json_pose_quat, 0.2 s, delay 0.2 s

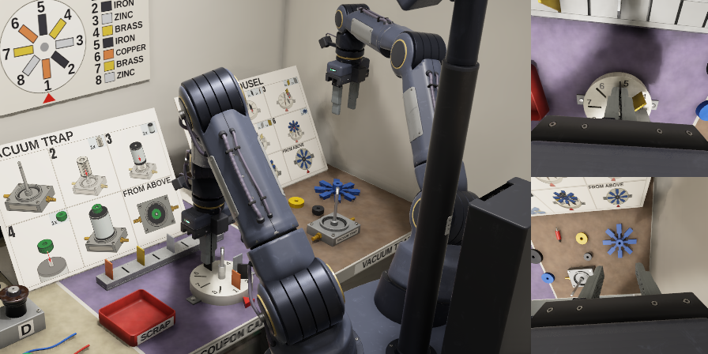R 546 -471 241, 0 0 -100, 0 -100 0, 50. L 461 44 53, 0 0 -100, -1 -100 0, 2. Base. Camera -566 938 930, 62 -64 -45, -70 -71 5
{"right": {"position": [0.546, -0.471, 0.241], "rotation": [0.001, -1.000, 0.000, -0.001], "gripper": 0.050}, "left": {"position": [0.461, 0.044, 0.053], "rotation": [0.001, -1.000, 0.003, 0.002], "gripper": 0.002}, "base": [0.000, 0.000, 0.000]}

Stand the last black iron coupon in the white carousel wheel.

{"left": {"gripper": 0.021}}
